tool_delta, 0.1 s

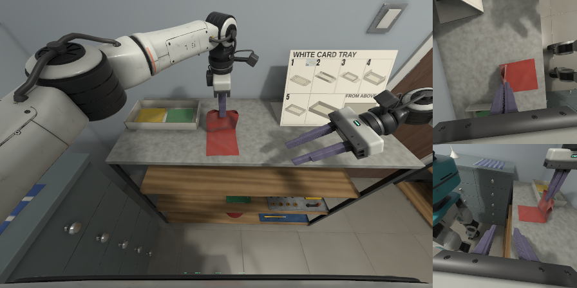R 226 342 268, -79 61 0, 1 1 100, 50. L 23 341 457, 5 99 10, -1 10 -99, 2. Base. Head 0 49. Camera 1352, 0 75 66, 100 0 0

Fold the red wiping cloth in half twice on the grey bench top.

R500500500500500500500 L499518512489500499498
